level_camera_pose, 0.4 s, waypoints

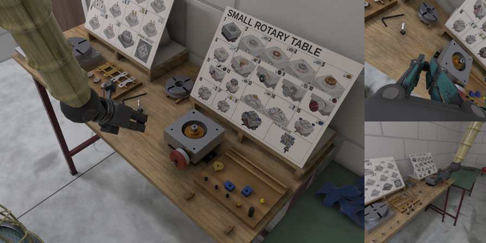R -126 677 661, 44 75 49, 87 -22 -43, 15. Base. Camera 1650, 0 71 70, 100 0 0
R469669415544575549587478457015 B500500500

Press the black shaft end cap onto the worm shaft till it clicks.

R476674393561542567576491436000
